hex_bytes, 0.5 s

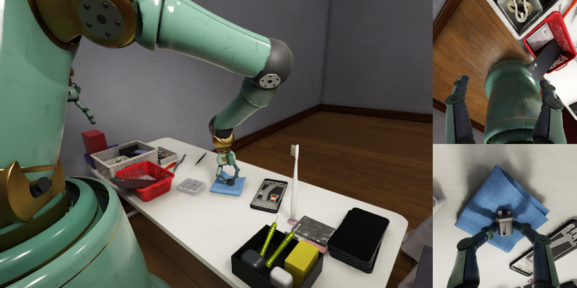R 17 359 633, 9 100 3, 93 -10 37, 14, tips 0 -12 95, 0 13 96. L -399 151 632, 0 100 0, 100 0 0, 83, tips 0 50 96, 0 -49 97. Camera 383, -2 35 93, 100 6 0

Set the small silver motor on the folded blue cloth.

8018157847F97E181AC648006CC88E8009938E5800801800800800800000800800800800800800
